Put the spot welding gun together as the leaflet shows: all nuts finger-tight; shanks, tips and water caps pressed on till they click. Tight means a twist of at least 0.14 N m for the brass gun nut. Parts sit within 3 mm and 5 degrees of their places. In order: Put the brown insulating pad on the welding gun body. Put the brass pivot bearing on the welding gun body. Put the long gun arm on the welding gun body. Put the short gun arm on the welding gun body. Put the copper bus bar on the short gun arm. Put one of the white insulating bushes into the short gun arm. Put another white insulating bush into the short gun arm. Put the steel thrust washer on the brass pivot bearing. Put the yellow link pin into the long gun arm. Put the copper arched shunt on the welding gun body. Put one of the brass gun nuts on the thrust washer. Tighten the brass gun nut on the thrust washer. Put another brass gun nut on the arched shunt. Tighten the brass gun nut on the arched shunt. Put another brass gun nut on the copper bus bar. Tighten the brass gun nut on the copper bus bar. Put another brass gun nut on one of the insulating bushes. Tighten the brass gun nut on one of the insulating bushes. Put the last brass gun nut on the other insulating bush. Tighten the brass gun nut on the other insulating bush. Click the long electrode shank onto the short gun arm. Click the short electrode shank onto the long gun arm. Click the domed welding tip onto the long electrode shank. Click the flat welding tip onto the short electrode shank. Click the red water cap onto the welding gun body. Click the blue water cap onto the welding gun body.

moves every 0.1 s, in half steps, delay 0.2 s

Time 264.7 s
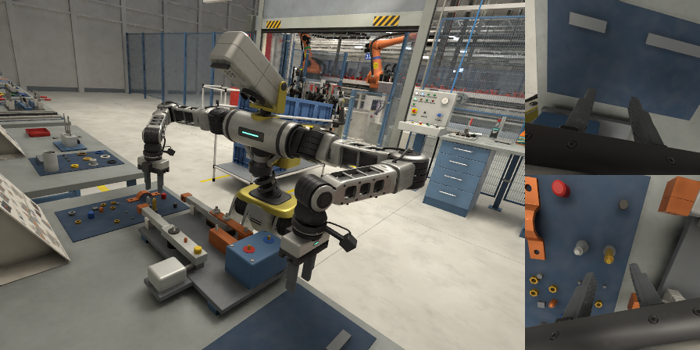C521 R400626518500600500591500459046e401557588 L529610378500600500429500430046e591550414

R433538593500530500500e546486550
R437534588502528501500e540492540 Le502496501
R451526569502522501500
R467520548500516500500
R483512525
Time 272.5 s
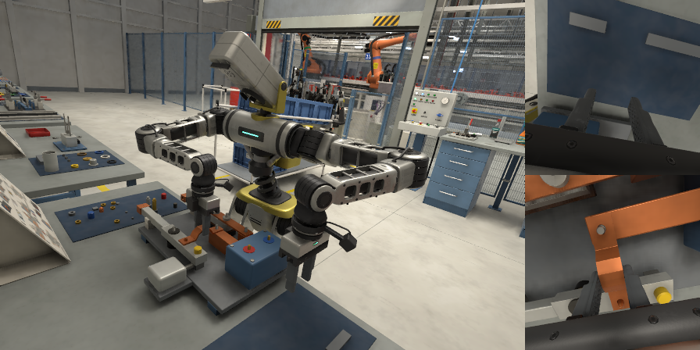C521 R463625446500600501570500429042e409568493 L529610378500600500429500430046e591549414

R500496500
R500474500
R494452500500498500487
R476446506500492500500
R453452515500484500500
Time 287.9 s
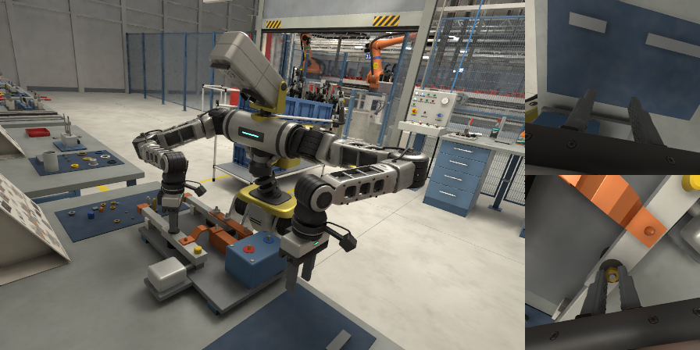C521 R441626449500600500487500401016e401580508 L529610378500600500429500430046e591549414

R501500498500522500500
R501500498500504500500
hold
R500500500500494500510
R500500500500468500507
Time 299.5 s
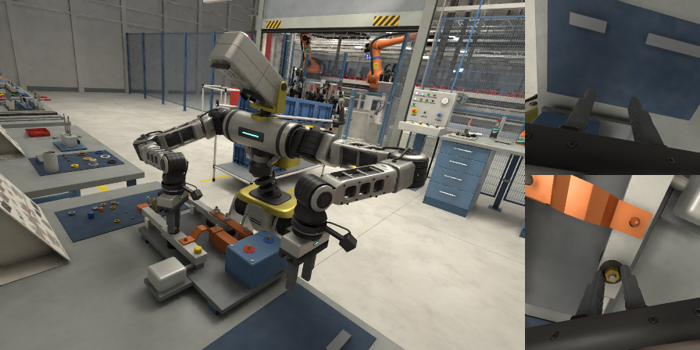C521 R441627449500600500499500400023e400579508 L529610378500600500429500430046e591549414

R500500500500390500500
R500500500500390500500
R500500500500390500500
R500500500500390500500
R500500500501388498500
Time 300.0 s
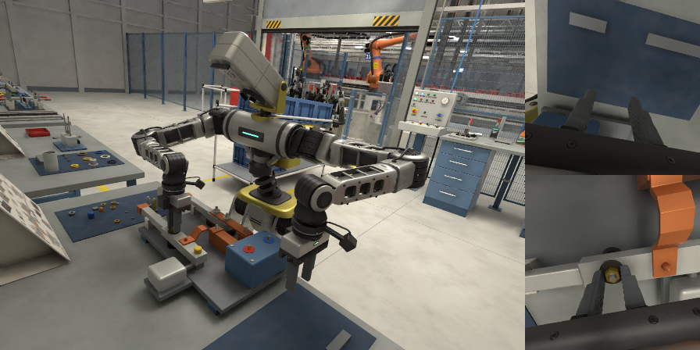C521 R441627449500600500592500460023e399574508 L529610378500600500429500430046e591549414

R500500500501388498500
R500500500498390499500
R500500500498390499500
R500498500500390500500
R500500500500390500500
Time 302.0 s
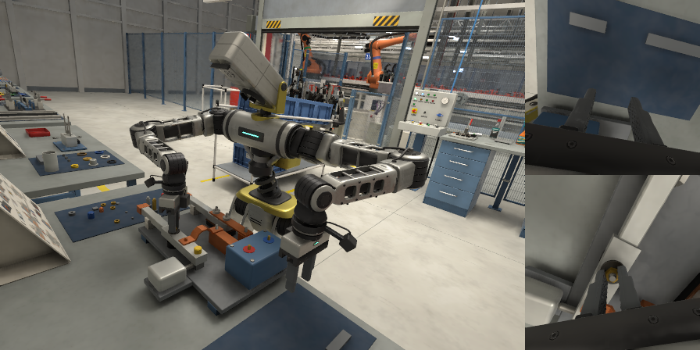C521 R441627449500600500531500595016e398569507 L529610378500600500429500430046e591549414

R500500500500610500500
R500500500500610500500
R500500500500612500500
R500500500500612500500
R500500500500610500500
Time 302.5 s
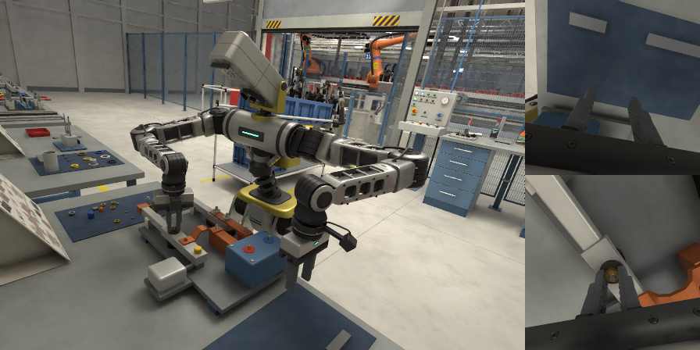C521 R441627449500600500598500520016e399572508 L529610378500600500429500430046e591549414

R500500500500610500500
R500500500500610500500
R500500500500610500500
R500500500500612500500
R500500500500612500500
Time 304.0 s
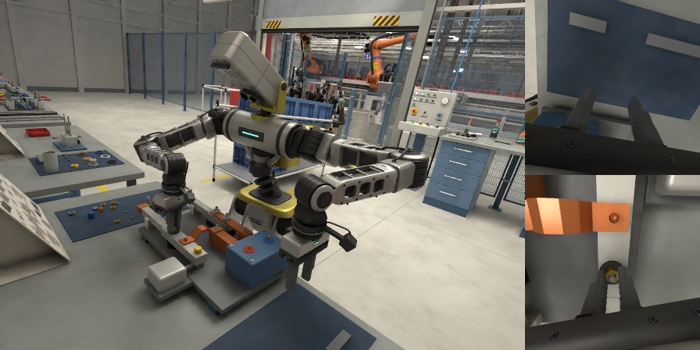C521 R441627449500600500449500414016e401581509 L529610378500600500429500430046e591549414

hold
R500500500500494500500
R500500500500468500500
R500498500500438500500
R500500500500418500500
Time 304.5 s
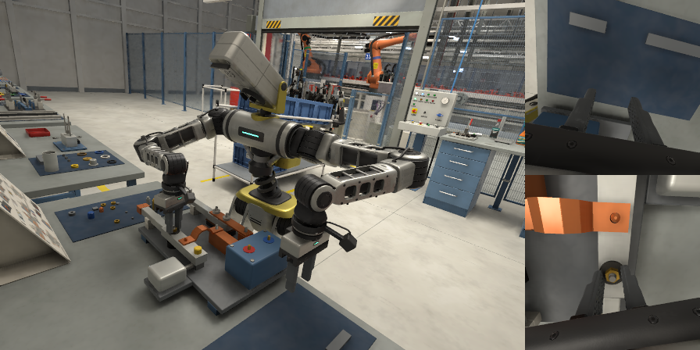C521 R441627449500600500458500409024e401581509 L529610378500600500429500430046e591549414

R500500500500406500500
R500500500500402500500
R500500500500408500476
R500500500500444500500
R500500500500482500500
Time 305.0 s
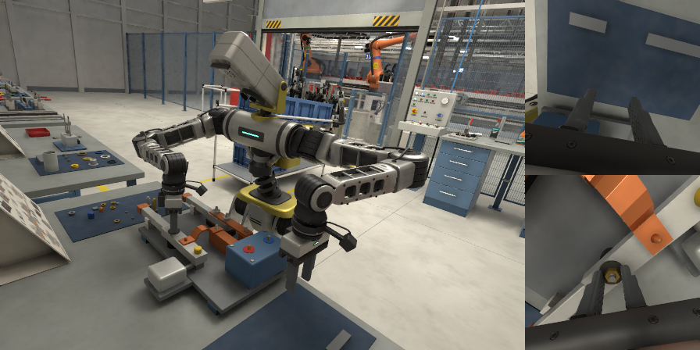C521 R441627449500600500541500409019e400577508 L529610378500600500429500430046e591549414

hold
R500500500500504500500
R500500500500530500500
R500500500500558500500
R500500500500562500500
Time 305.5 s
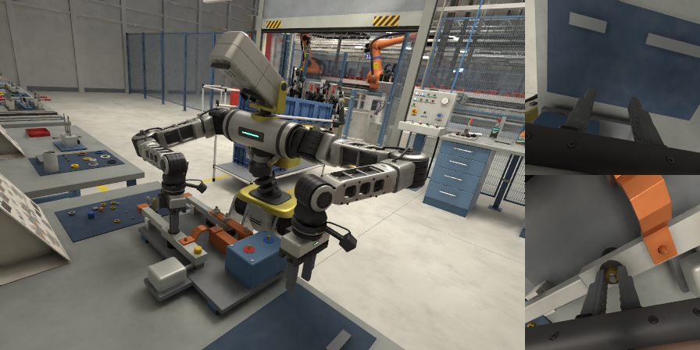C521 R441627449500600500540500408016e400577508 L529610378500600500429500430046e591549414

R500500500500548500500
R500500500500528500500
hold
hold
R500500500500524500500
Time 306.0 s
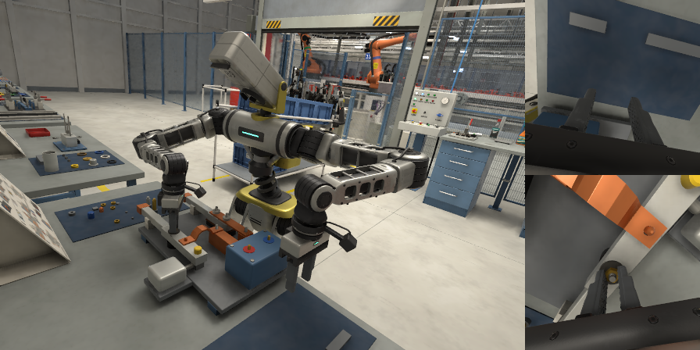C521 R441627449500600500506500400016e400578508 L529610378500600500429500430046e591549414

R500500500500546500500
R500500500500552500500
R500500500500554500500
R500500500500554500500
R500500500500552500500
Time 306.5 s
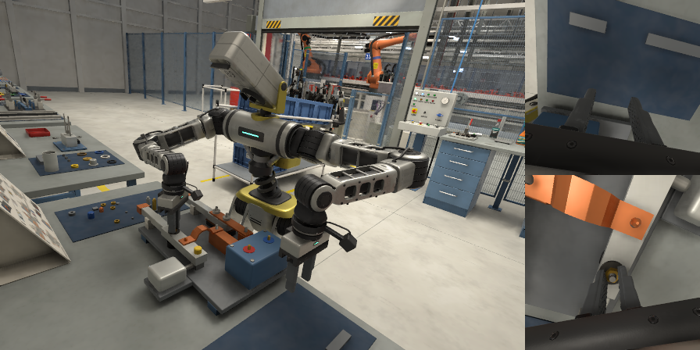C521 R441627449500600500471500404016e401580508 L529610378500600500429500430046e591549414

R500500500500534500500
hold
hold
R500500500500502500510
R500500500500502500507
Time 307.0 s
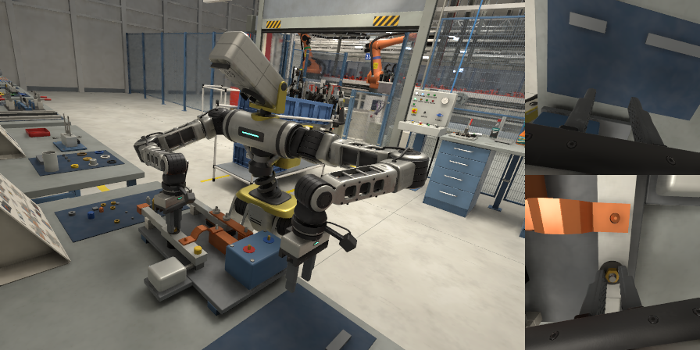C521 R441627449500600500450500414018e401581509 L529610378500600500429500430046e591549414

hold
hold
R500496500
R499476502
R497454503500500500504
R484446513500494500500
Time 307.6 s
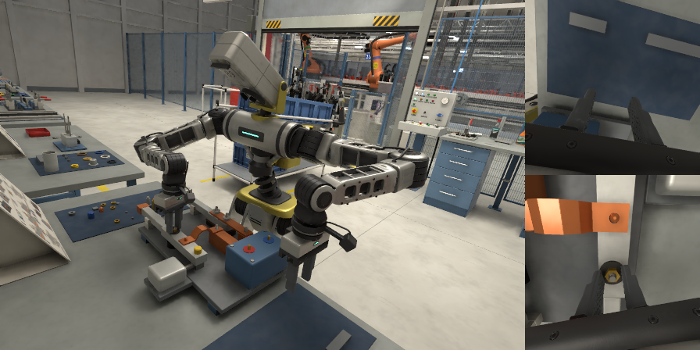C521 R441626449500600500449500414025e401581508 L529610378500600500429500430046e591549414

R464450527500486500500
R437464546500476500500e455456562
R415480562500468500500e450456589
R405494571501464498500
R403504573501464498500
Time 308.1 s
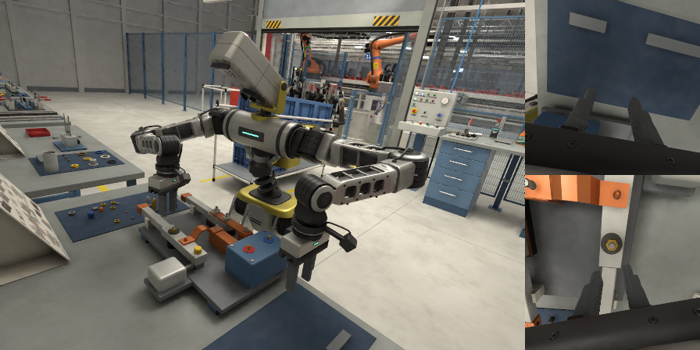C521 R428614459500600499464499407029e392571521 L529610378500600500429500430046e591549414

R405518571500464500500
R406528569500464500500
R406536569502464501500
R407540568502464501500
R409540569500464500500
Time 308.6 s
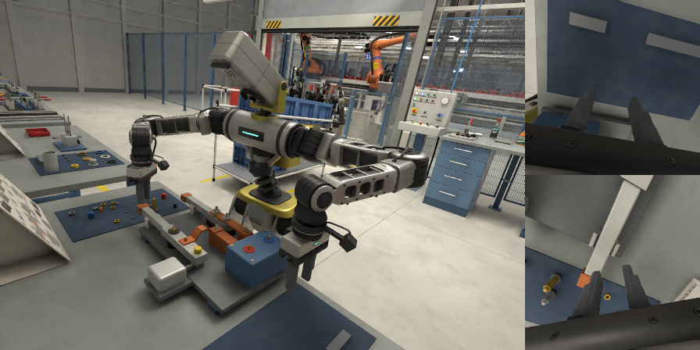C521 R404618477501600500495500400029e388569550 L529610378500600500429500430046e591549414

R407538568500464500500
R407538568499464502500
R407540568499464502500
R409540569500464500500
R410538568500464500500
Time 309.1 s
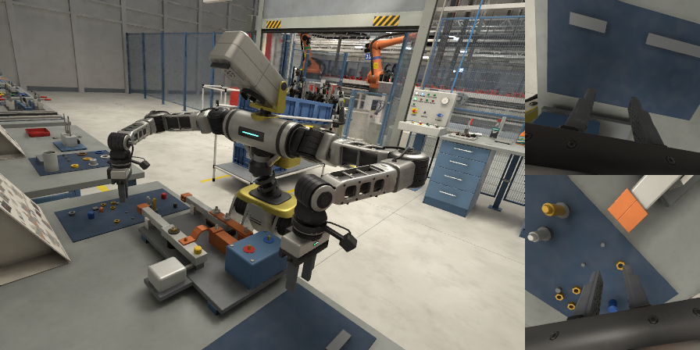C521 R375631498501600500532499405029e391567568 L529610378500600500429500430046e591549414

R411538566499466502500
R415536562500468503500
R434528549502474501500
R456520533500482500500
R477510514499490502500
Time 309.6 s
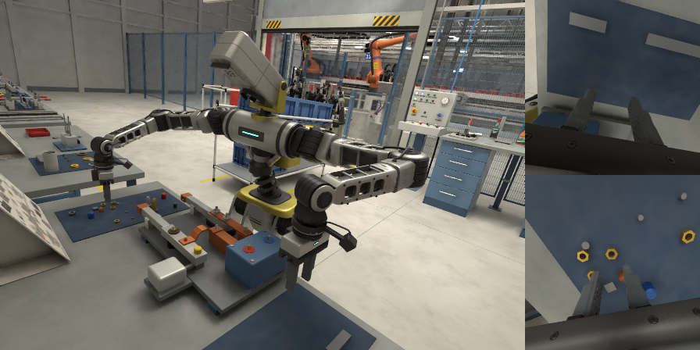C521 R354640515501600500557500418029e393567572 L529610378500600500429500430046e591549414

hold
hold
hold
R502514501
R502530501500502500500
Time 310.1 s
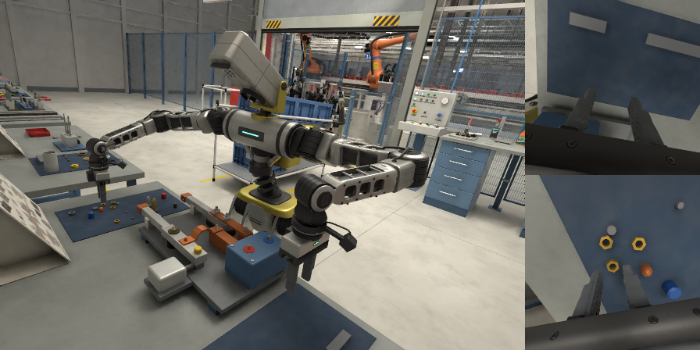C521 R350642518500600500562500422029e393567572 L529610378500600500429500430046e591549414

R503534500
R500528500
R500516500
hold
hold
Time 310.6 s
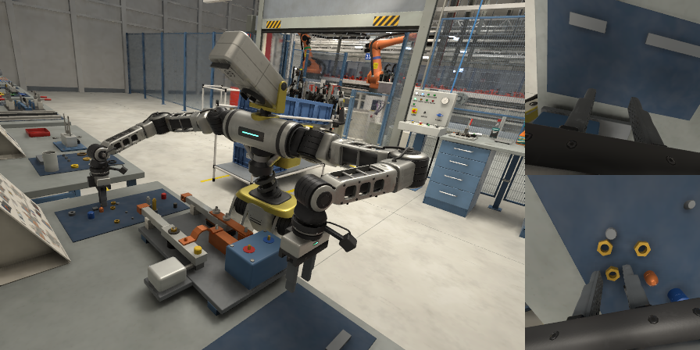C521 R350649518500600500561500421029e393570571 L529610378500600500429500430046e591549414

R500498500500500500471
hold
R500500500
hold
hold
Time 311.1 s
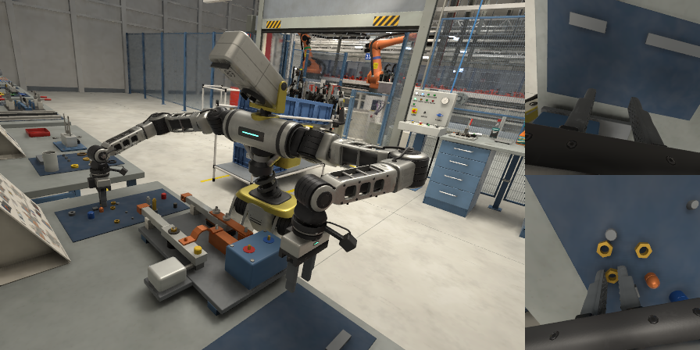C521 R350649518500600500561500421016e393570571 L529610378500600500429500430046e591549414

hold
R503476500500498500500
R510450495500490500500
R529442485500470500500
R549446476500448500500
R568450466501430498500
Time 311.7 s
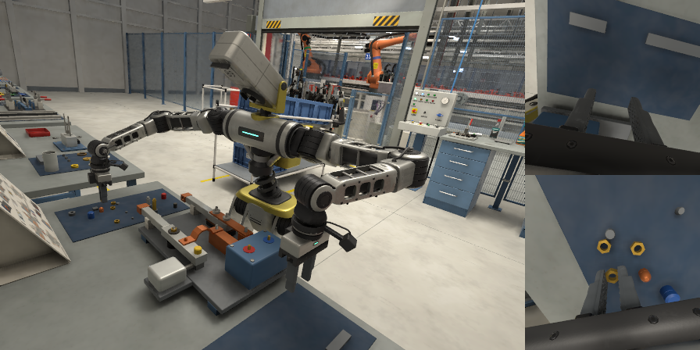C521 R353640516500600499570500428016e393567573 L529610378500600500429500430046e591549414

R581454461501418498500
R585458460501412498500
R583458458498412499500
R583458458498412499500
R585460460501412498500
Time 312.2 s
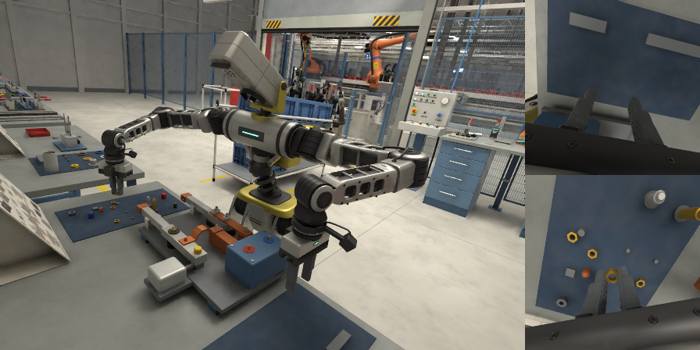C521 R374627506500600500600500498016e394564575 L529610378500600500429500430046e591549414

R585460457501412498500e486496470
R585460457500412497500
R583460458500412497500
R585464460500412500500
R585474460500412500500
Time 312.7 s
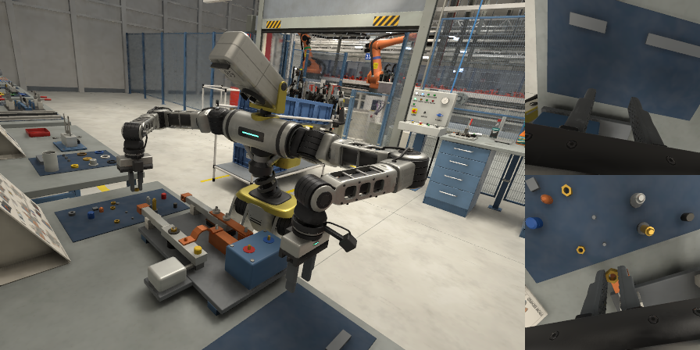C521 R398616494500600500567500574016e390564565 L529610378500600500429500430046e591549414

R583482458500412500500
R583490458500412497500
R583498458500414497500
R583506458500414500500
R583512458500412500500e509510410
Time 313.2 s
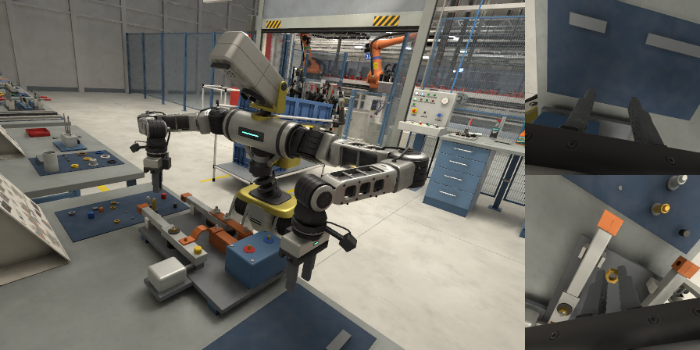C521 R421611482501600500488500599016e388567545 L529610378500600500429500430046e591549414

R585514460498412499500
R583516458498412499500
R583516458500412500500
R583516458500412500500
R585516460498412499500
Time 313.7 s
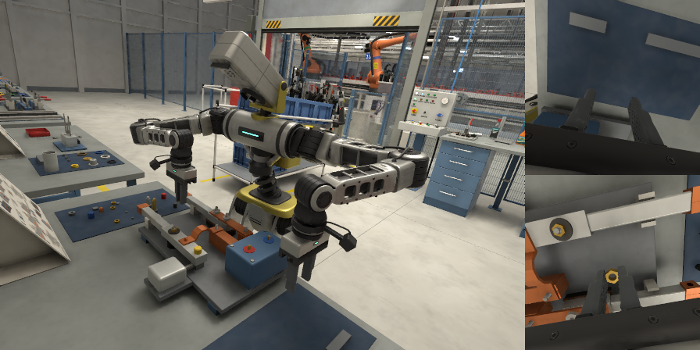C521 R447616469500600501412499548016e393571519 L529610378500600500429500430046e591549414

R585516460498412499500
R582516460498414499500
R578516462500420500500
R560512470500436500500
R542508478498456499500
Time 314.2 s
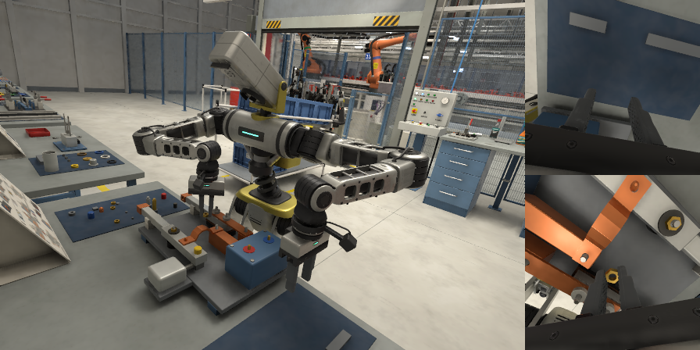C521 R468620459500600500403500476016e407572496 L529610378500600500429500430046e591549414

R522504490498478499500
hold
hold
R500500500500500500500
R500500500
R500504500
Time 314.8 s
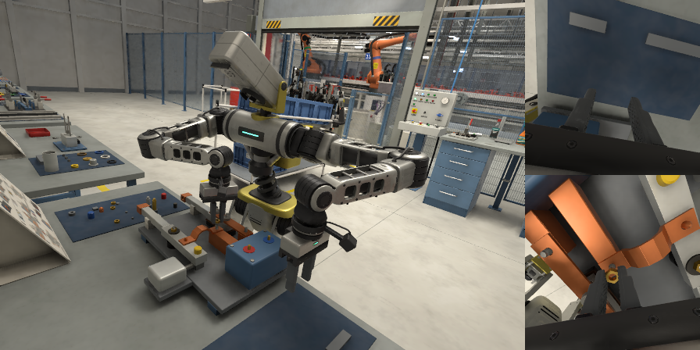C521 R474621456500600500410500457016e411571492 L529610378500600500429500430046e591549414

R500510500
R500514500
R500514500
R500514500
R500514500
R500510500501518498500
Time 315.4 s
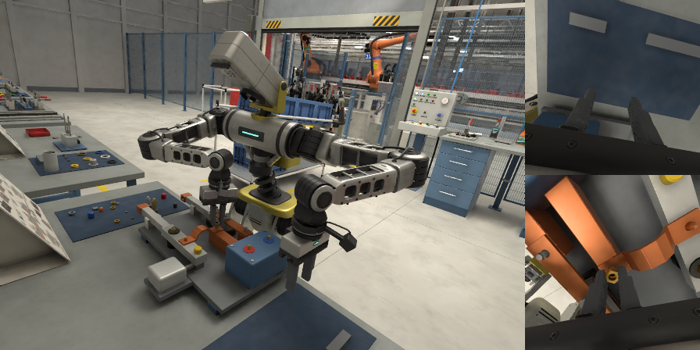C521 R474624456500600500410500457016e411573492 L529610378500600500429500430046e591549414

R500504500500548500500
R500502500500576500500
R500502500500598500500
R500502500500610500500e505528507
R500502500500612500500
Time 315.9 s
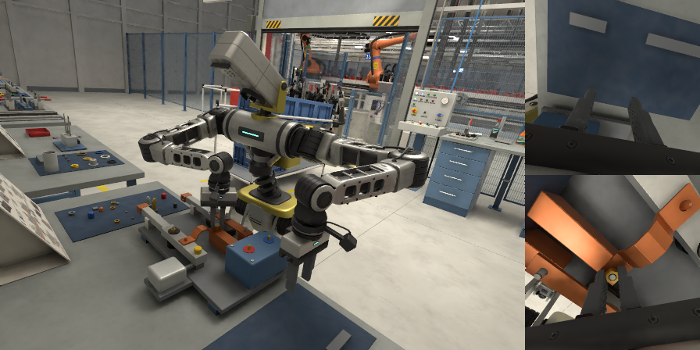C521 R474626456500600500400500498016e412576493 L529610378500600500429500430046e591549414

R500502500500612500500e502514504
R500502500500614500500e499502502
R500502500500614500500
R500502500500612500500e500500500
R500502500500612500500e498494499
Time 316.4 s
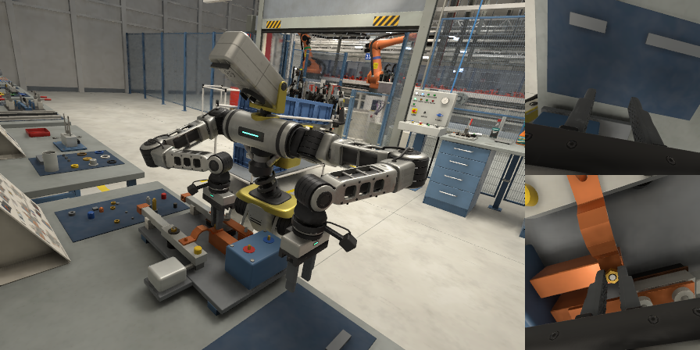C521 R474626456500600500451500587016e413580494 L529610378500600500429500430046e591549414

R500502500500614500500
R500502500500614500500e500500500
R500502500500612500500
R501502498500612500500e503504500
R501500498500612500500e500494497
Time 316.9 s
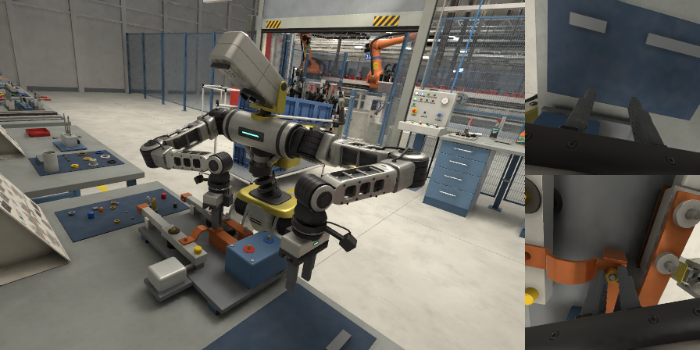C521 R474626457500600500554500584016e412580494 L529610378500600500429500430046e591549414

R501500498500612500500
R501500498500612500500e503504500
R501500498500612500500e501496498
R501500498502612501500
R501500498502612501500e500496497
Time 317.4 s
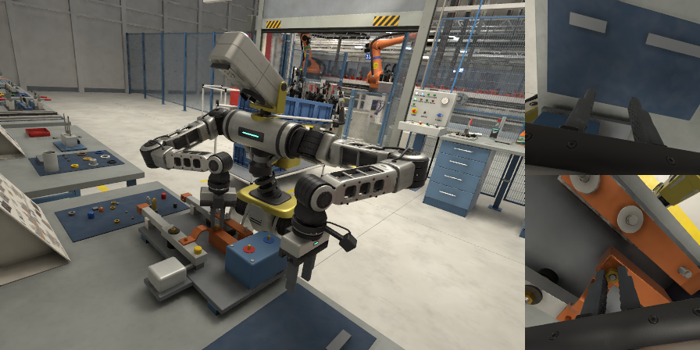C521 R474626457501600500600499493016e412580494 L529610378500600500429500430046e591549414

R501500498500612500500
R501500498500612500500e504508501
R501500498500612500500e500494497
R501500498500588500500
R501500498500542500500
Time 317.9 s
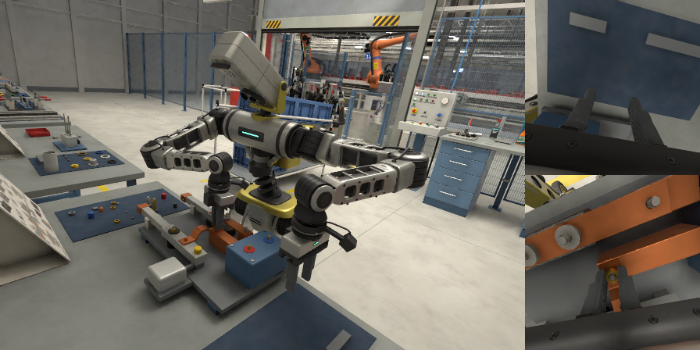C521 R474626457501600500541500409016e413580494 L529610378500600500429500430046e591549414

hold
hold
R500498500500468500510
R498498499500434500508
R498496499500408500500
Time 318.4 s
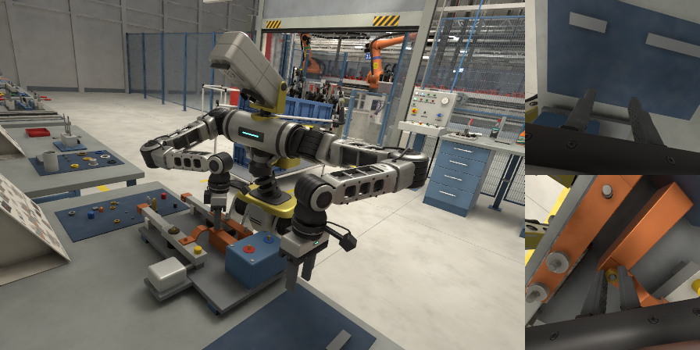C521 R474626457501600500516500401016e412580494 L529610378500600500429500430046e591549414

R500498500500390500500
R500500500500384500500
R500500500500384500500
R500500500500382500500
R500500500500382500500
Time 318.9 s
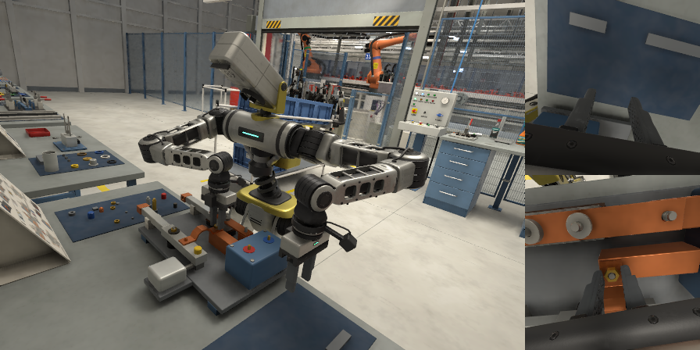C521 R474626456500600500590500457024e411574492 L529610378500600500429500430046e591549414

R500500500500384500500
R500500500500384500500
R500500500500382500500
R500500500501382498500
R500500500501382498500
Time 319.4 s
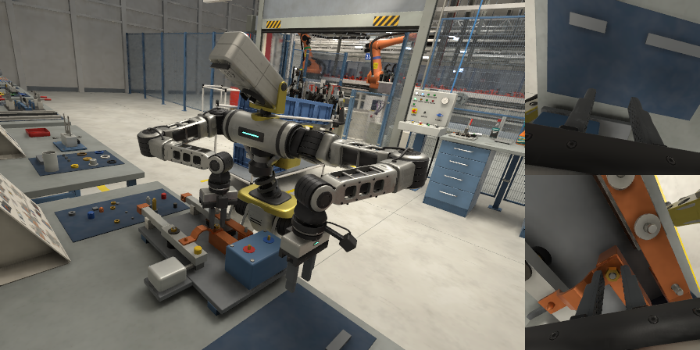C521 R474626456500600500578500563024e411568491 L529610378500600500429500430046e591549414

R500500500498384499500
R500500500498384499500
R500500500500382500500
R500500500500382500500
R500500500500384500500
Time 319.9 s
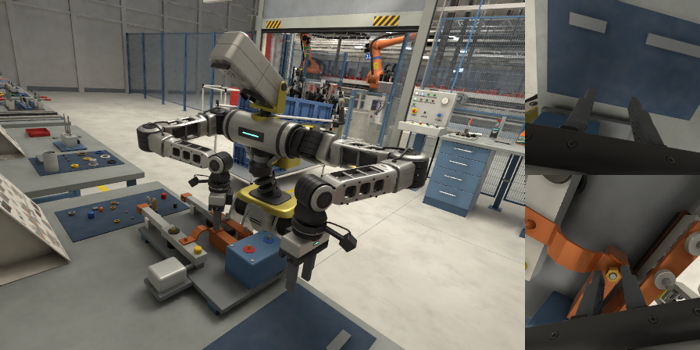C521 R474626456500600500465500594024e410564491 L529610378500600500429500430046e591549414

R500500500500384500500
R500500500500382500500
R500500500500382500500
R500500500500382500500
R500500500500384500500
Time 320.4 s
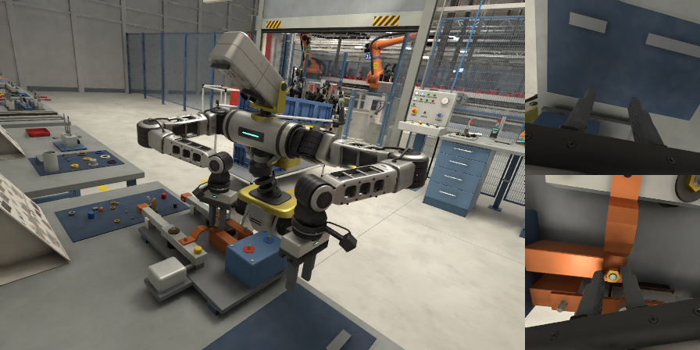C521 R474626456500600500402500520024e411561490 L529610378500600500429500430046e591549414

R500500500500398500489
R500500500500464500500
R500500500500538500500
R500500500500586500500
R500500500502610501500
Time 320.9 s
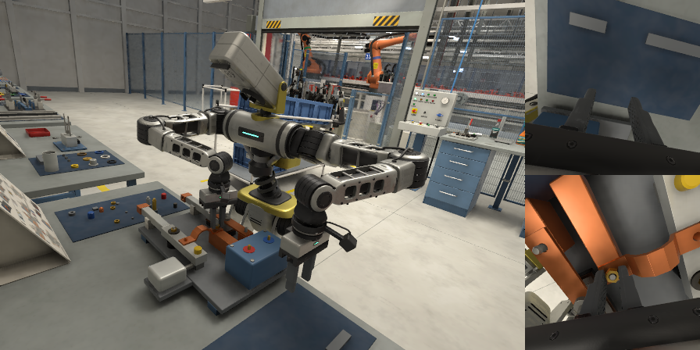C521 R474626456501600500412500453017e411560490 L529610378500600500429500430046e591549414

R500500500502616501495
R500500500500618500500
R500500500500618500500
R500500500500616500500
R500500500500616500500
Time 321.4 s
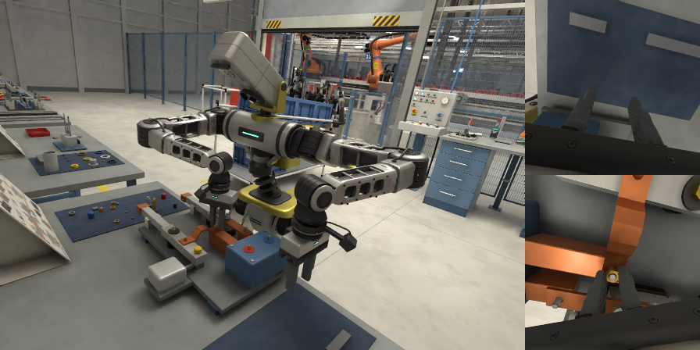C521 R474626456500600501422500563016e411563490 L529610378500600500429500430046e591549414

R500500500500618500500
R500500500499618502500
R501500498499618502500
R501500498500618500500
R501500498500616500500
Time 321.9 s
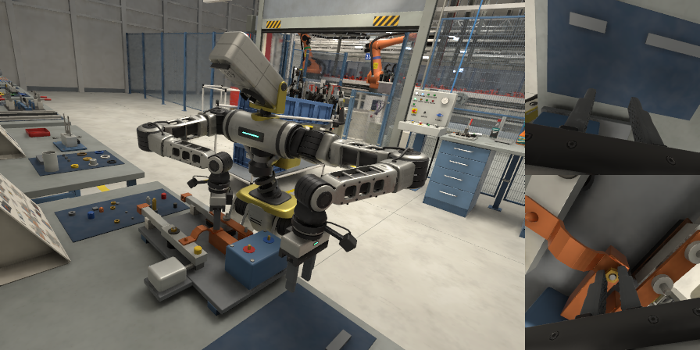C521 R474626457500600500512500599016e411566491 L529610378500600500429500430046e591549414

R501500498500616500500
R501500498500618500500
R501500498500618500500
R501500498500616500500
R501500498500616500500
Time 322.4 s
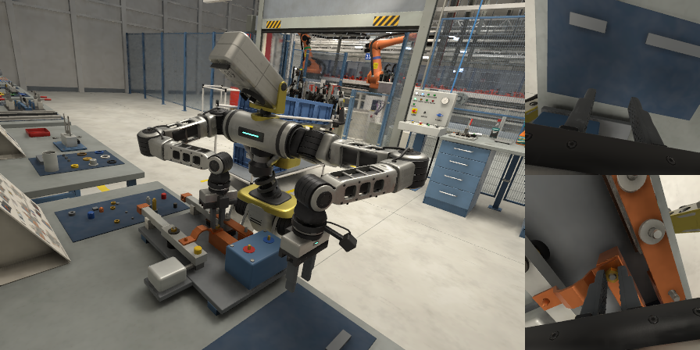C521 R474626457500600501595500532016e411571492 L529610378500600500429500430046e591549414

R501500498500618500500
R500500497499618502500
R500500497499618502500
R500500497500618500500
R498500499500608500500
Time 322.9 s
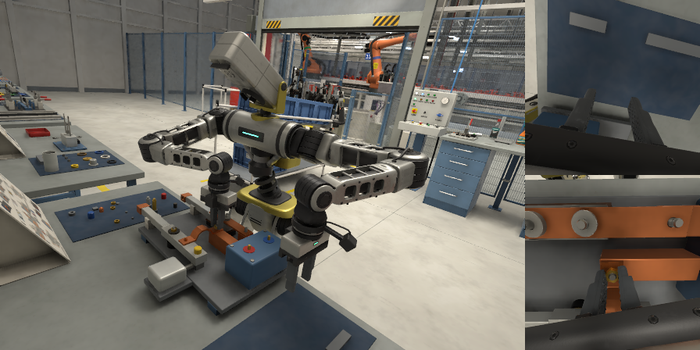C521 R474626457500600500570500428016e412577493 L529610378500600500429500430046e591549414

R498500499500568500500
hold
hold
hold
R498500499500468500510
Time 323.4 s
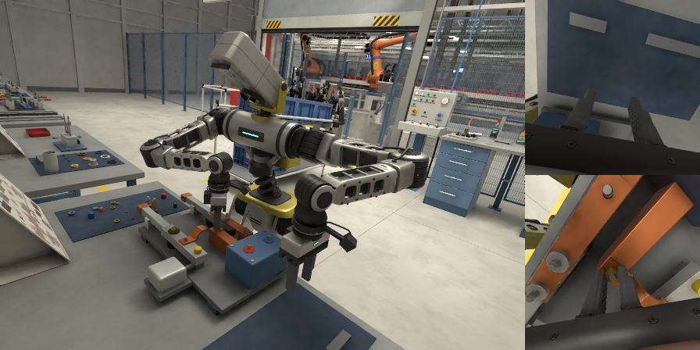C521 R474626457501600500513500401016e412580494 L529610378500600500429500430046e591549414

R498500499500434500507
R498500499500408500500
R502500501500390500500
R502500501500384500500
R500500500500382500500
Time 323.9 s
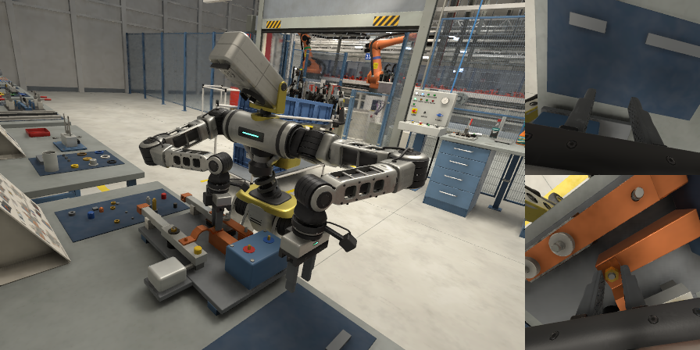C521 R474626456500600500563500422023e412576493 L529610378500600500429500430046e591549414

R500498500498382499500
R500500500498382499500
R500500500500384500500
R500500500500384500500
R500500500500382500500
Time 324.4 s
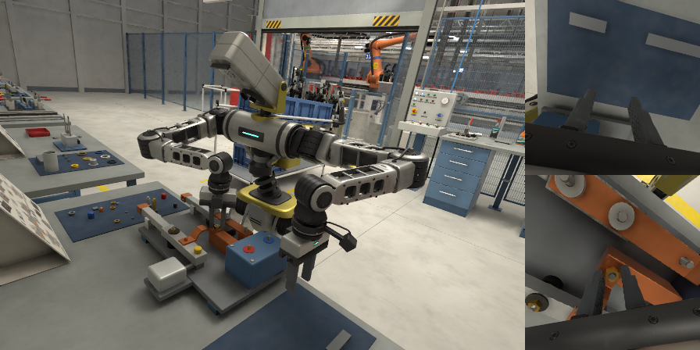C521 R474626456500600500597500523023e411570492 L529610378500600500429500430046e591549414

R500500500500382500500
R500500500500384500500
R500500500500384500500
R500500500501382498500
R500500500501382498500
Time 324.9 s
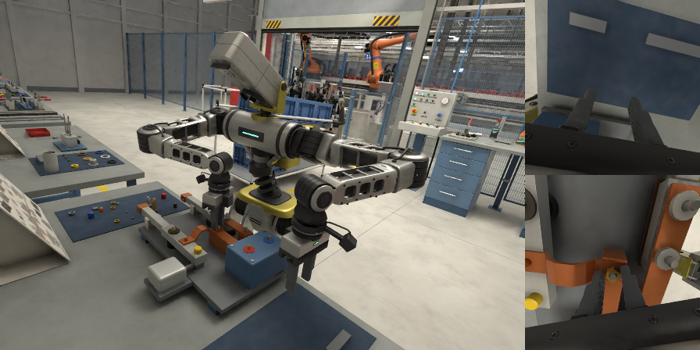C521 R474626456500600500510500599023e411565491 L529610378500600500429500430046e591549414

R500500500500382500500
R500498500500382500500
R500500500500384500500
R500500500500384500500
R500500500500382500500
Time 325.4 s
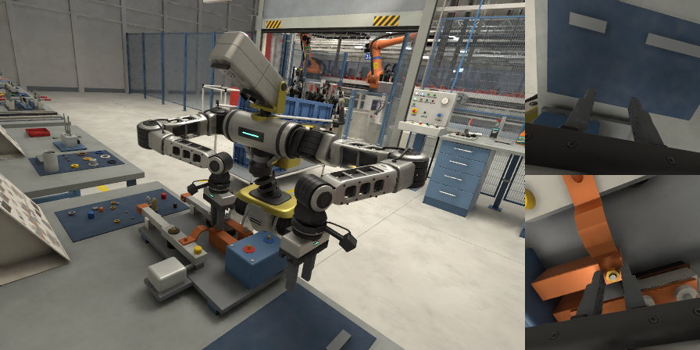C521 R474626456500600500414500552023e411562490 L529610378500600500429500430046e591549414

R500500500500382500500
R500500500501384498500
R500500500501398498489
R500500500500464500500
R500500500499538502500
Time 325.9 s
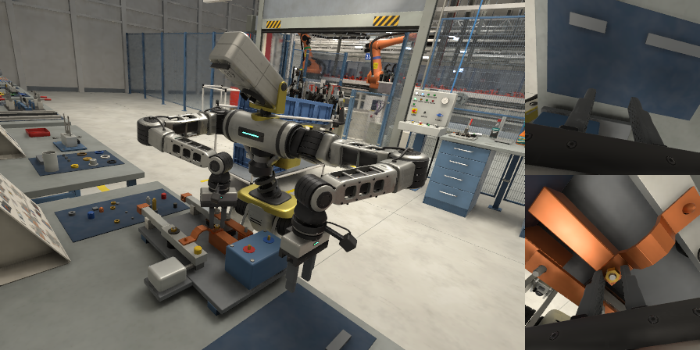C521 R474626456501600500414501449018e411559490 L529610378500600500429500430046e591549414

R500500500499586502500
R500500500500610500500
R500500500500616500500
R500500500500618500500
R500500500500618500500
